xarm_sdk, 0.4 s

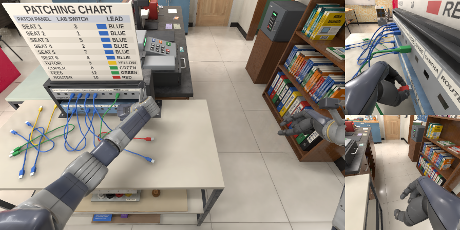R 458 -372 1058, 28 45 -85, 85 -53 0, 15, tips 15 25 124, 15 68 125, 6 43 74, -10 40 66, -22 39 59. L 696 217 898, 61 7 -79, 7 -100 -3, 1, tips 16 -36 124, 16 -60 126, 6 -45 62, -10 -43 56, -22 -42 51. Base. Head 0 47. Camera 113 -1 1494, 68 0 -73, 0 -100 0
right.set_servo_cartesian([458.3, -372.0, 1058.0, -180.0, -32.2, 57.8])
right.set_gripper_position(134)
right.move_thumb(15.4, 25.4, 124.4)
right.move_index(15.3, 67.9, 125.5)
right.move_middle(6.1, 43.0, 73.9)
right.move_ring(-9.8, 40.2, 65.8)
right.move_little(-21.5, 39.1, 59.2)
left.set_servo_cartesian([695.9, 217.0, 897.8, -178.0, -37.9, 3.0])
left.set_gripper_position(9)
left.move_thumb(15.9, -36.3, 124.3)
left.move_index(16.1, -59.5, 125.6)
left.move_middle(6.3, -45.0, 62.5)
left.move_ring(-9.9, -43.1, 55.7)
left.move_little(-21.7, -42.0, 51.0)
base.move(0.0, 0.0, 0.0)
head.move(0.0, 47.0)

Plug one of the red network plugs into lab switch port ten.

right.set_servo_cartesian([458.4, -371.9, 1058.0, -180.0, -32.1, 57.8])
right.move_thumb(15.5, 25.3, 124.4)
right.move_index(15.1, 67.2, 125.1)
right.move_middle(6.1, 43.1, 74.0)
right.move_ring(-9.8, 40.1, 65.8)
right.move_little(-21.3, 39.2, 59.2)
left.set_servo_cartesian([696.5, 216.6, 897.8, -178.1, -38.0, 2.9])
left.set_gripper_position(0)
left.move_thumb(20.3, -69.0, 108.2)
left.move_index(22.5, -25.7, 107.0)
left.move_middle(6.3, -45.1, 62.5)
left.move_ring(-10.1, -43.4, 55.5)
left.move_little(-21.3, -41.8, 51.2)
head.move(-0.2, 46.9)
